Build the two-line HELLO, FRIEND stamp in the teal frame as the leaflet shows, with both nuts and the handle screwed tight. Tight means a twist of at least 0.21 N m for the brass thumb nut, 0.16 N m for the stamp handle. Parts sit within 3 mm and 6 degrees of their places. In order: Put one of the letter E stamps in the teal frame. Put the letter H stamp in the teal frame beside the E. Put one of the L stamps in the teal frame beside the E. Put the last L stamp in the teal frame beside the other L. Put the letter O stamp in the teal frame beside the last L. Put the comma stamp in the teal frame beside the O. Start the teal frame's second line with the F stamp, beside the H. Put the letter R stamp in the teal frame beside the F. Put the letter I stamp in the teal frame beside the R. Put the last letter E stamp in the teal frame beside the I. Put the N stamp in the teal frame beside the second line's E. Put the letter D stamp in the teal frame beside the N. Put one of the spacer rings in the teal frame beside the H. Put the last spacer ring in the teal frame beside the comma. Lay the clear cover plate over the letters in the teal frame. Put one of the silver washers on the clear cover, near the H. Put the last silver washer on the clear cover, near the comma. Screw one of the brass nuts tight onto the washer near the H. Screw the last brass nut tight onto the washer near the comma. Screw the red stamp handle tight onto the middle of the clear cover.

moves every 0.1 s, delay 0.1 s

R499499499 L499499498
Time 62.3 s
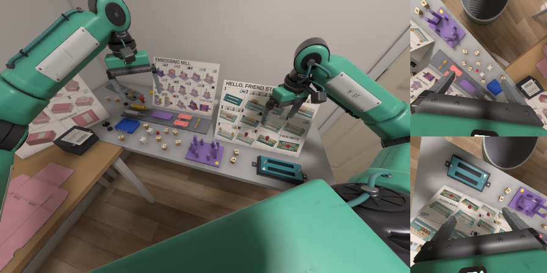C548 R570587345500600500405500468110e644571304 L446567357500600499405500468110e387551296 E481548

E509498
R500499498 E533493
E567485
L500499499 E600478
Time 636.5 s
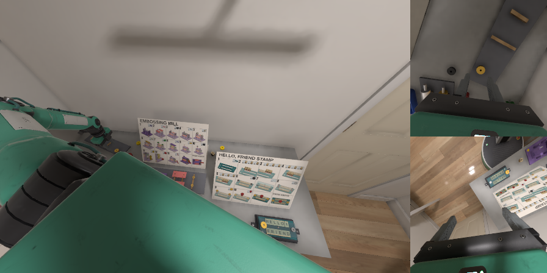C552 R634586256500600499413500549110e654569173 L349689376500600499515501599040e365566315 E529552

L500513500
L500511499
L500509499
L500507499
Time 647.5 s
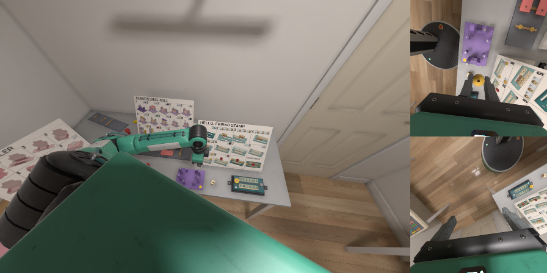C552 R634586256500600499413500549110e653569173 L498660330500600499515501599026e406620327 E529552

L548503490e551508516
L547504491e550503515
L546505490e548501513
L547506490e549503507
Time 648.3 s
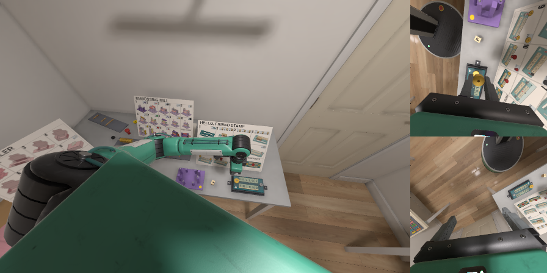C552 R634587256500600499413500549110e652569173 L539665321499600499515501599026e448628333 E529552

L548508494
L548509493
L547510492
L546509492
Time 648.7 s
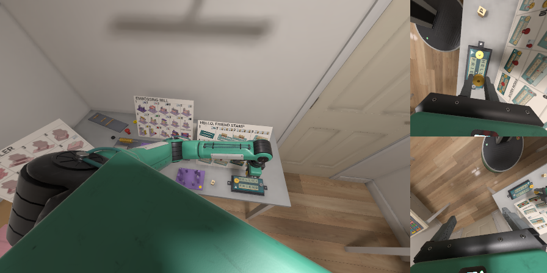C552 R634587256500600499413500549110e652569173 L560670319499600499515501599026e468628330 E529552

L544508493
L537509494
L528512495
L514514497
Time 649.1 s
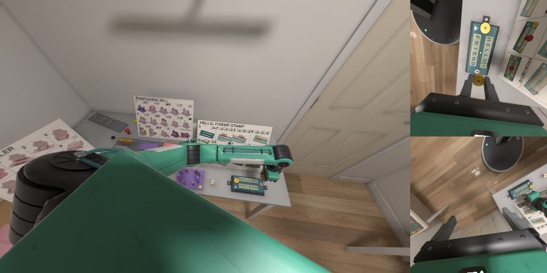C552 R634587256500600499413500549110e652569173 L578674315499600499515501599026e486626324 E529552

L503515498
L498514499
L498511500
L499508500
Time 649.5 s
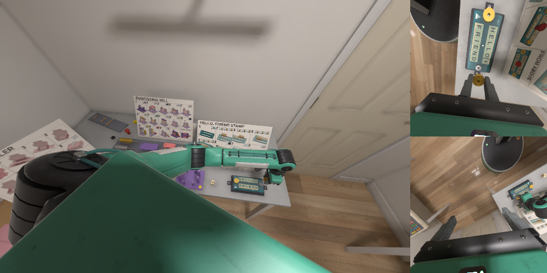C552 R633587256500600499413500549110e652569173 L582681315499600499515501599026e489627321 E529552

L499506499
L499505499
L499504500
hold
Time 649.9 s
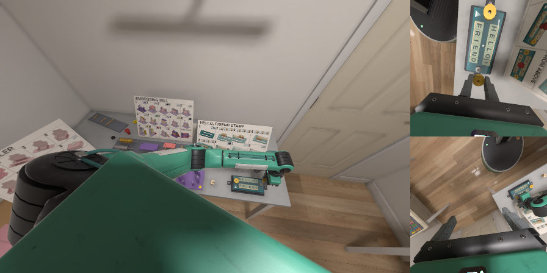C552 R634587256500600499413500549110e652569173 L583684315499600499515501599026e489628320 E529552

hold
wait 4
L498499500
L497499500
L497499500
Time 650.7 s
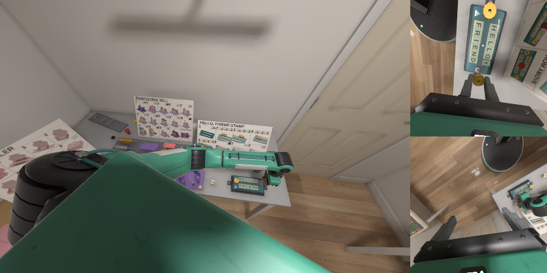C552 R634587256500600499413500549110e652569173 L583685315500600499515501599026e489628320 E529552

hold
hold
L498501499
L498503499
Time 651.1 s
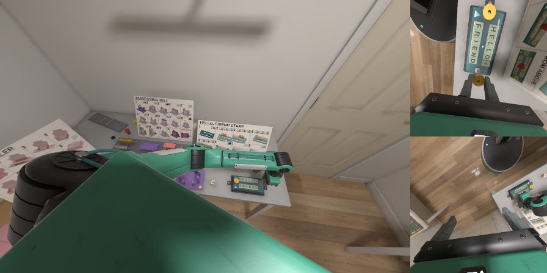C552 R634587256500600499413500549110e652569173 L582685315500600499515501599026e489628320 E529552

L498505499
L498506499
L498507499
L497508499501500500500
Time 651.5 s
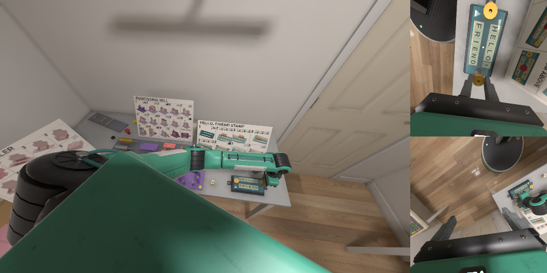C552 R634587256500600499413500549110e652569173 L582688315499600499515501599026e488629319 E529552

L498508499
L498508499
L498507500
L498505500
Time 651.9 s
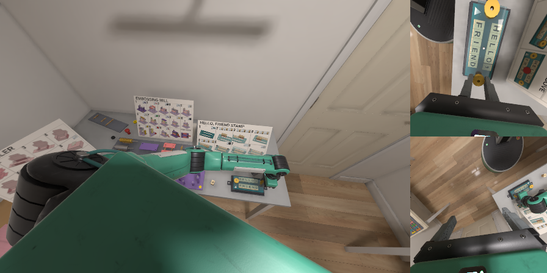C552 R634587256500600499413500549110e652569173 L581691314499600500515500599026e488629318 E529552

L498503500
L498502499
hold
hold
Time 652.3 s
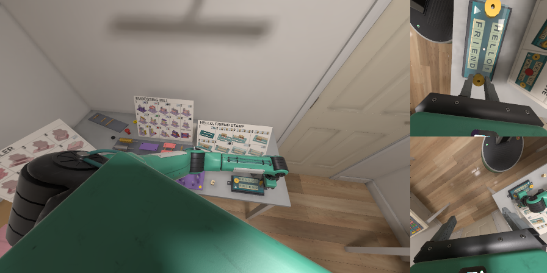C552 R634587256500600499413500549110e652569173 L581693314499600500515500599026e488630318 E529552

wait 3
L499499500
hold
L500499499
L500499499
hold
L499499500
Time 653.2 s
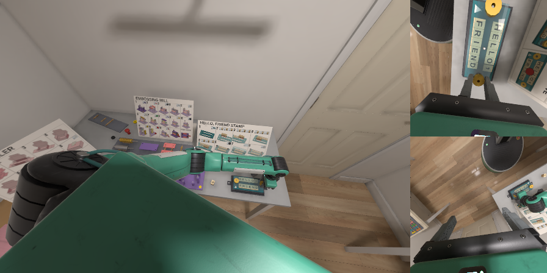C552 R634587256500600499413500549110e652569173 L582693314499600500515500599026e489630317 E529552

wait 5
L499499499
L500500499
hold
L499500500
L499500500
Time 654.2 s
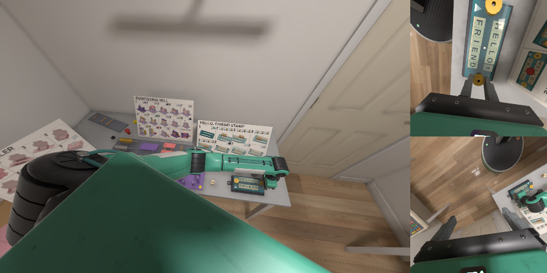C552 R634587256500600499413500549110e652569173 L582694314499600500515500599025e489630317 E529552

hold
L499500499
hold
hold
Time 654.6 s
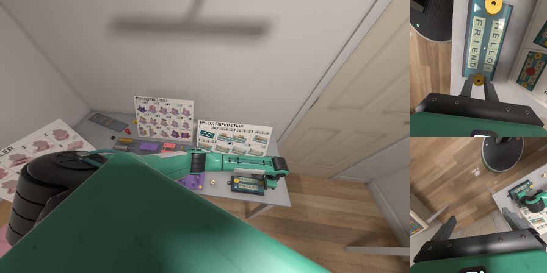C552 R634587256500600499413500549110e652569173 L582694314499600500515500599025e489630317 E529552

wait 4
L499499500
hold
L499500501
hold
hold
hold
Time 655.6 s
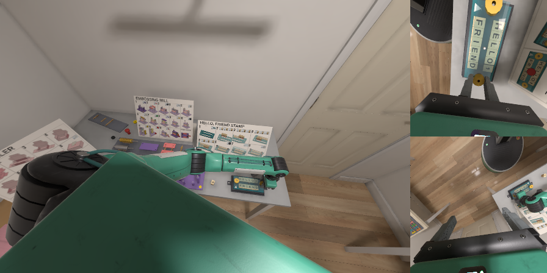C552 R634587256500600499413500549110e652569174 L582694315499600500515500599025e489630317 E529552

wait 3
L499500500500510499500
L499500499500523499500
L499501499500537500500e504489513
L499501499500547500500e505486515
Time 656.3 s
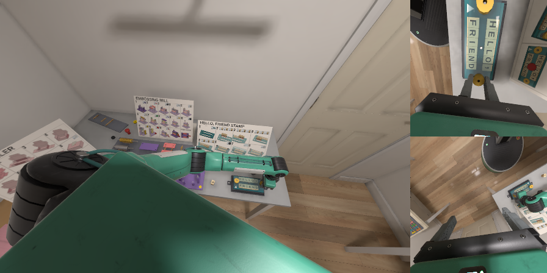C552 R634587256500600499413500549110e652569174 L582694314500600500530500595025e489629318 E529552

L498500500500552500500e504485514
L498500500500553500500e504485512
L498500500500553500500e505486512
L499500499500553500500e506486511
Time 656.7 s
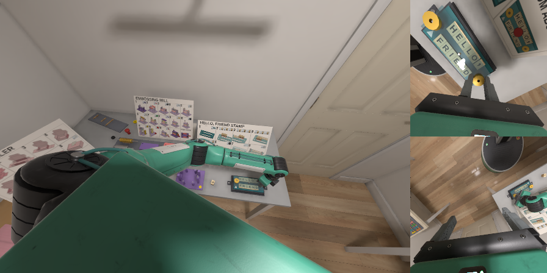C552 R634587256500600499413500549110e652569173 L582694314500600500586500551025e491623325 E529552

L499500499500552500500
L499500499500552500500
L499500499500553500500
L498500499499553500500
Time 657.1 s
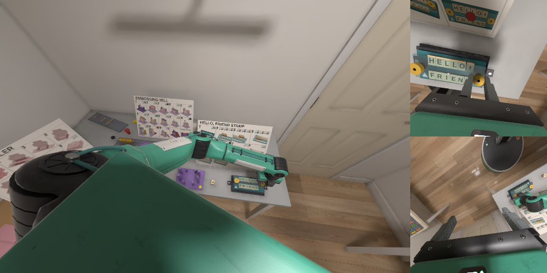C552 R634586256500600499413500549110e652569174 L582694314500600501597500477025e493617329 E529552

L498500499499553500500
L498500499500551500500
L499500499500542500500
L499500499500531500500
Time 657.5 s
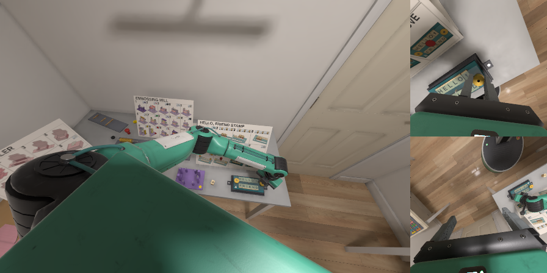C552 R634586256500600499413500549110e652569174 L582694314500600500554500416025e494612332 E529552

L498500499500517500500
hold
hold
hold
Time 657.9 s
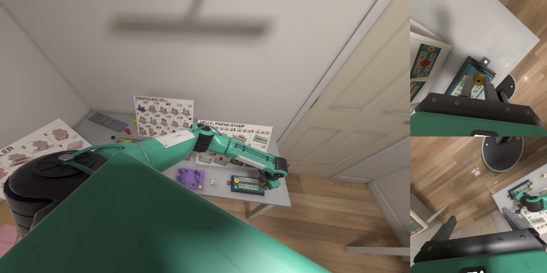C552 R634586256500600499413500549110e652569174 L582694314500600500527500404025e495610333 E529552

hold
L499501499500500500515
L499501499500500500510
hold
L499498500
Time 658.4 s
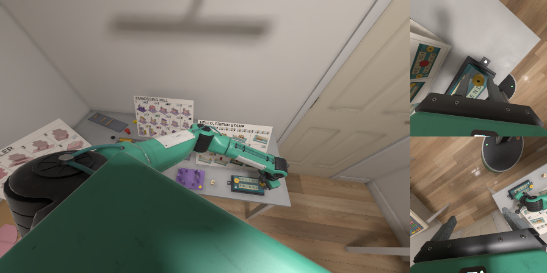C552 R634586256500600499413500549110e652569174 L582695314500600500527500404035e495610333 E529552

L499498500500494500500
L498499500500484500500
L498499500500471500500e499504497
L499498500500458499500e498506496
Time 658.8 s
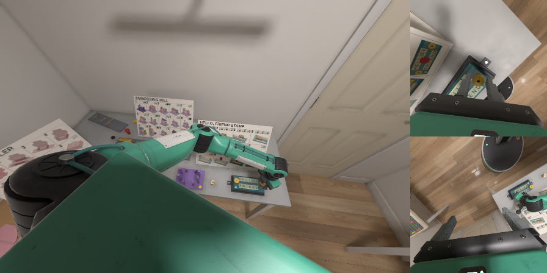C552 R634586256500600499413500549110e652569174 L582695314500600500537500407035e495611332 E529552

L499498500500451500500
L498499500500449500500
L499499500501448500500
L499499500501448500500
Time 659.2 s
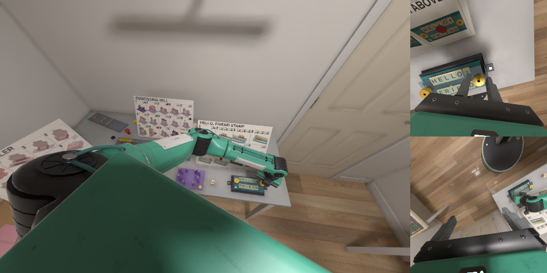C552 R634587256500600499413500549110e652569173 L582694314500600500587500450035e493615330 E529552

L499499499500449500500
L499499499500449500500
L499500499500449500500
L498500500501448500500
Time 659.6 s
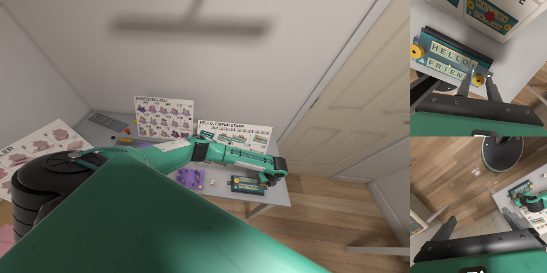C552 R634587256500600499413500549110e652569173 L582694314500600500597500524035e491621326 E529552

L498500500501448500500e499511489
L499499499500449500500
L499499499500449500500
L499499499500448500500
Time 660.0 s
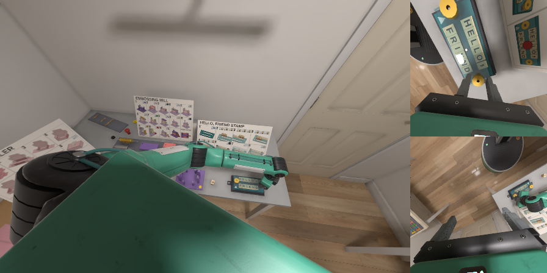C552 R634586256500600499413500549110e652569174 L582694314500600500554500584035e490626321 E529552

L499499500501449500500
L498499500501449500500
L498499499500449500500
L499499499500448500500e502510483
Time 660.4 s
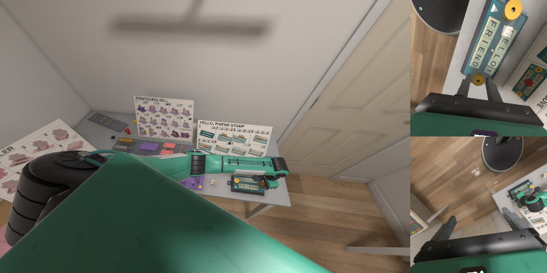C552 R634586256500600499413500549110e652569174 L582694315499600500482500598035e489632314 E529552

L499499499500448500500e503509483
L499499500501449500500
L499499500501449500500
L498500500501449500500
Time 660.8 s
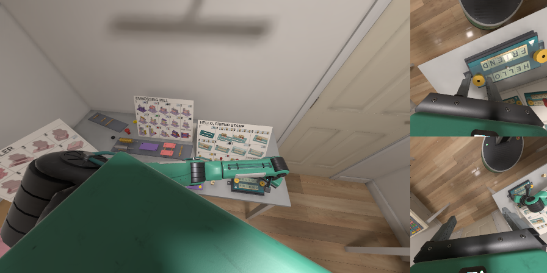C552 R634586256500600499413500549110e652569174 L582694315499600500419500559035e489637306 E529552

L498500500500454500500
L499499500500464500500
L500499500501477500500
hold
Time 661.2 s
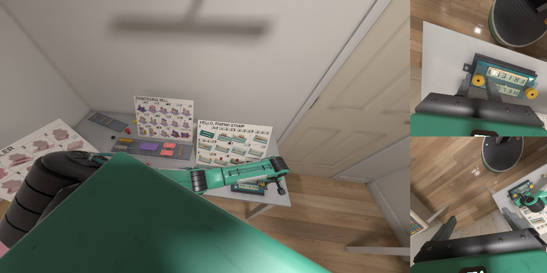C552 R634586256500600499413500549110e652570174 L582694315499600499400499497035e490640298 E529552

hold
L499499500500500499500
hold
hold
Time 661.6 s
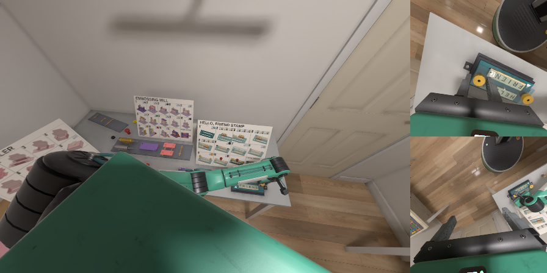C552 R634586256500600499413500549110e652570174 L582694315499600500401499488035e490641296 E529552

hold
L498500499
L498500499500500500465
hold
hold
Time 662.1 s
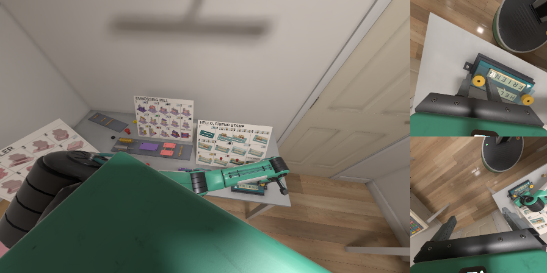C552 R634586256500600499413500549110e652570174 L582695315500600499401500488026e490641296 E529552

hold
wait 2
L499499499500511500500
L499499499500523500500e499494514
L499499499500536500500
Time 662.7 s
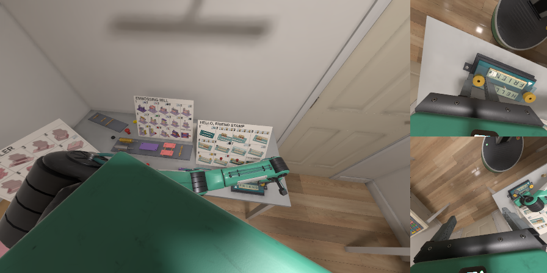C552 R634586256500600499413500549110e652570174 L582695315500600500400500499026e490641297 E529552

L499499499500546500500
L498499499500551500500
L498499499500552500500
L498499499500552500500
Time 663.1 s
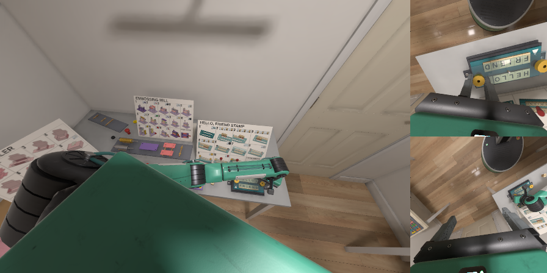C552 R634587256500600499413500549110e652569173 L582695314500600500421500561026e489637305 E529552

L498498499500551500500
L499498499500551500500e503485521
L499498500500552500500
L499498500500552500500
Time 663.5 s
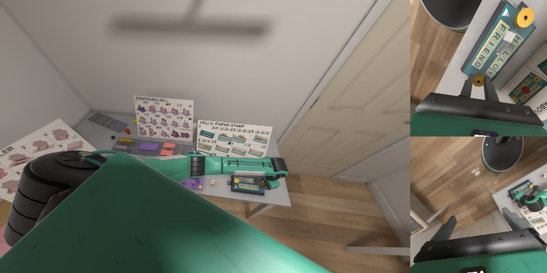C552 R634586256500600499413500549110e652569173 L582695314500600500485500599025e489632314 E529552

L499498500500552500500
L499498499500552500500
L499498499500552500500
L499498499500551500500
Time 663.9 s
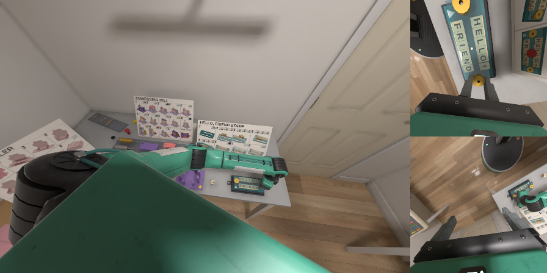C552 R634586256500600499413500549110e652569173 L582695314500600500565500576025e490625322 E529552

L499498499500551500500
L499498499500552500500
L499498498500552500500e507484511
L499498498500552500500e507484511
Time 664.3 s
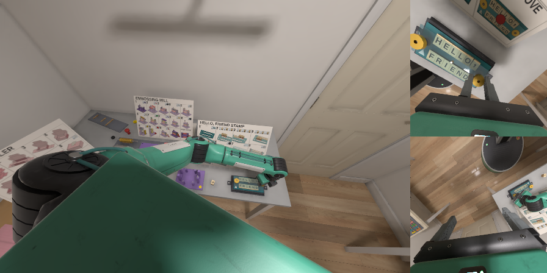C552 R634586256500600499413500549110e652569173 L582695314500600500598500520025e491621326 E529552

L499498498500552500500e507485509
L498498498499552500500
L498498498499552500500
L498498498500552500500
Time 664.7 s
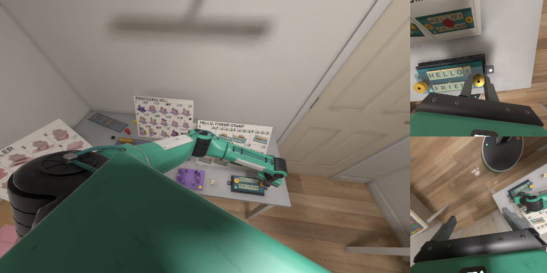C552 R634587256500600499413500549110e652569173 L582695314500600500585500447025e493615330 E529552

L498497498500550500500
L498497498500541500500
L498498498499530500500
L498498499499516500500
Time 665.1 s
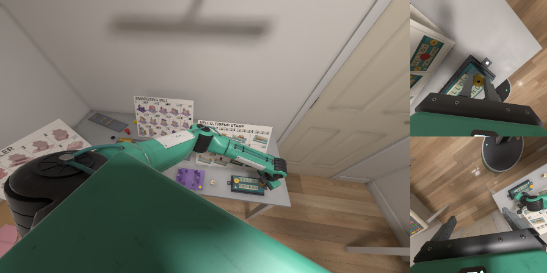C552 R633587256500600499413500549110e652569173 L581695314500600500534500406025e495611333 E529552

hold
hold
L498498498500500500515
L498498498500500500510
hold
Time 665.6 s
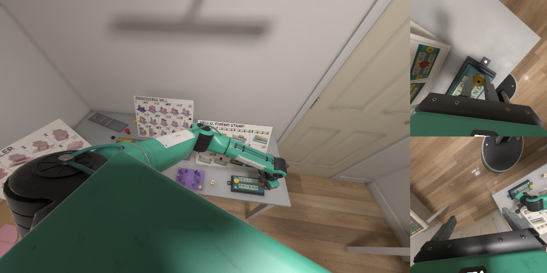C552 R633587256500600499413500549110e652569173 L581695314500600500525500403025e495610333 E529552

hold
hold
hold
L499498500500497500500
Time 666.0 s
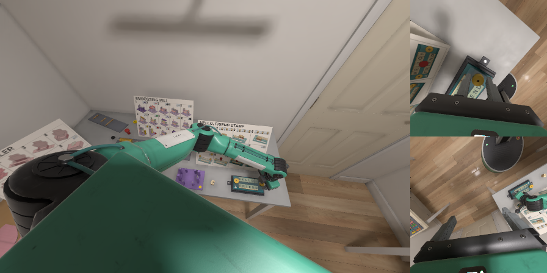C552 R633587256500600499413500549110e652569173 L581695314500600500525500403035e495610333 E529552

L499499501500489500500
L499499501500478500500
L498499500500464500500e499506496
L499499500500453500500
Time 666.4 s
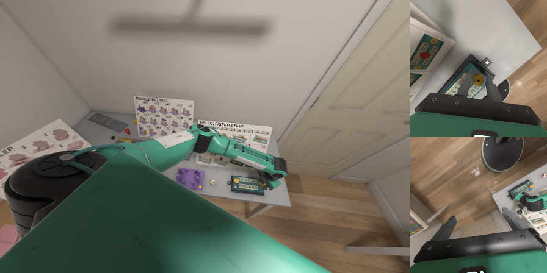C552 R634587256500600499413500549110e652569173 L581695314500600500546500411035e495611333 E529552

L499499500500449500500
L498499500500448500500
L498499500501448500500
L498500499501448500500
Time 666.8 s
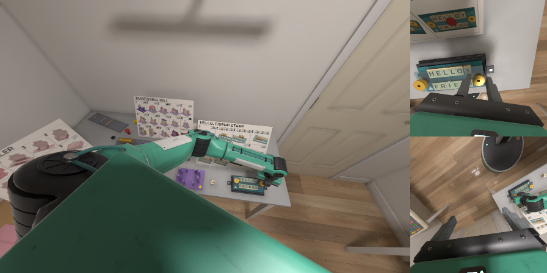C552 R634587256500600499413500549110e652569173 L581695314500600500594500467035e493616330 E529552

L499500498500448500500
L499499499500448500500e499511490
L499499500500448500500
L499499500500448500500
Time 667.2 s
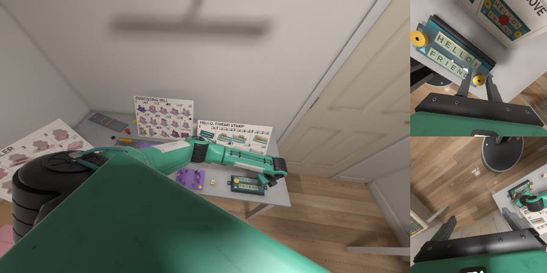C552 R634587256500600499413500549110e652569173 L582695314500600500591500541035e491621326 E529552

L499500500500448500500
L499500499501448500500
L499499499501448500500
L499499499500448500500
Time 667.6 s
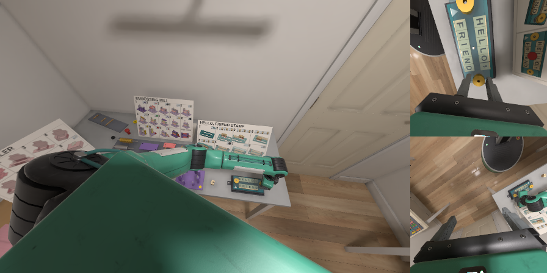C552 R634587256500600499413500549110e652569173 L582695314500600500537500593035e489627320 E529552

L499499500500448500500
L499500500500448500500e502510484
L499499499501448500500e502509484
L499498499501448500500e502510482
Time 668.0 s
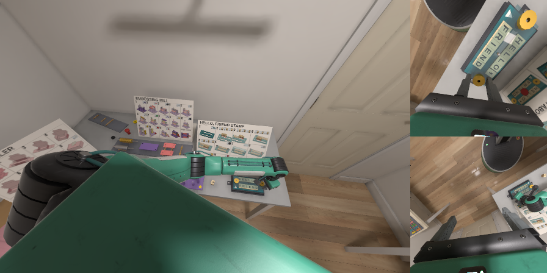C552 R634587256500600499413500549110e652569174 L582695314499600500462500592035e489633313 E529552

L499499499500448500500e503511480
L499499500500448500500e503510479
L499499500500448500500e504509479
L498500500501450500500
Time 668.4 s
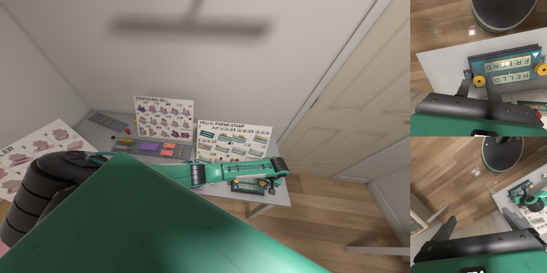C552 R634587256500600499413500549110e652569174 L582695314499600499405500531035e489638303 E529552

L498500499501459500500
L498499499501470500500
L499499500500484500500
hold
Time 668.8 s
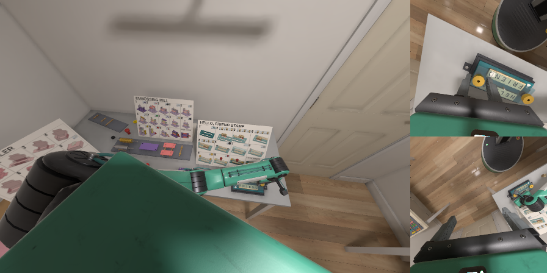C552 R634587256500600499413500549110e652570174 L582695314499600500401499487035e490641297 E529552

hold
hold
hold
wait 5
L499499499500500499465
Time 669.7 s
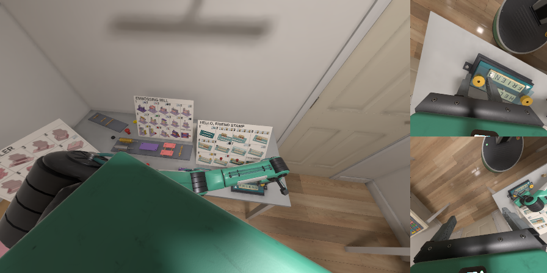C552 R634587256500600499413500549110e652570174 L582695314499600499401499485035e490641297 E529552

hold
hold
hold
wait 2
L498499500500510500500
